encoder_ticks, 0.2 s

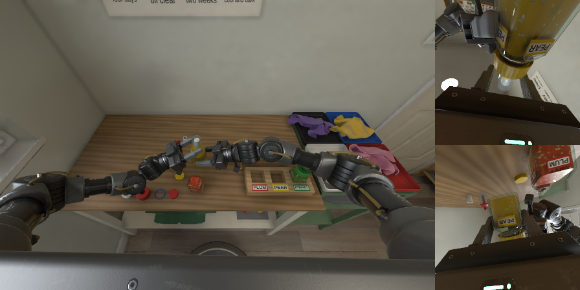R joints 52 24 -79 97 -25 -7 54, 503 76 117, 17 88 -44, -98 19 -1, 58. L joints 44 42 -95 95 39 33 60, 506 87 198, 32 -88 34, 94 35 0, 54. Torso joints 790. Base. Camera 126 2 679, 62 1 -79, 2 -100 0
2641,2324,1154,3153,1758,1969,2667,58,2550,2521,970,3126,2489,2426,2733,54,790,0,0,2048

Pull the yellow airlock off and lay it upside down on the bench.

2640,2325,1155,3154,1760,1969,2666,45,2550,2520,970,3125,2489,2426,2733,23,790,0,0,2048
